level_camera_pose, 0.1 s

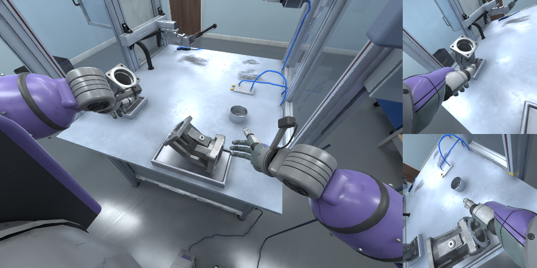R 73 370 267, -83 35 43, 54 67 51, 0, tips 64 95 80, 23 80 105, 5 84 111, -13 79 106. L -256 378 373, 6 100 3, 55 -1 -84, 0, tips 64 -95 79, 23 -81 104, 4 -84 111, -13 -79 106. Camera 531, 0 77 64, 100 0 0
R518593317417535543554567551000t500500500i500500500m500500500r500500500 L436595343506600503555499416000t500500500i500500500m500500500r500500500

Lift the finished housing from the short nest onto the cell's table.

R517584317414528543549570552000 L427593352478596518541526413000i500501500
